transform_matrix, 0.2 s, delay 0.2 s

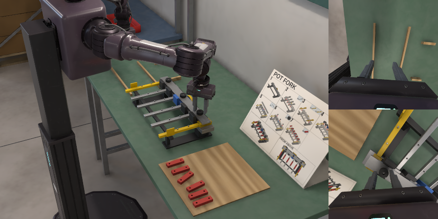R 445 -264 117, -1 0 -100, -57 82 0, 36. L 395 369 149, 0 0 -100, 100 -9 0, 54. Base. Camera -395 -1476 1084, 40 73 -55, 87 -50 -3
right matrix: -0.824 -0.567 -0.007 0.445 -0.567 0.824 0.001 -0.264 0.005 0.004 -1.000 0.117; gripper: 0.036
left matrix: 0.091 0.996 -0.003 0.395 0.996 -0.091 0.004 0.369 0.004 -0.003 -1.000 0.149; gripper: 0.054
base: 0.000 0.000 0.000

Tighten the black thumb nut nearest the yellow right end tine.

right matrix: -0.110 -0.994 0.000 0.445 -0.994 0.110 0.000 -0.264 0.000 0.000 -1.000 0.117
left matrix: 0.092 0.996 -0.003 0.395 0.996 -0.092 0.006 0.369 0.006 -0.003 -1.000 0.149
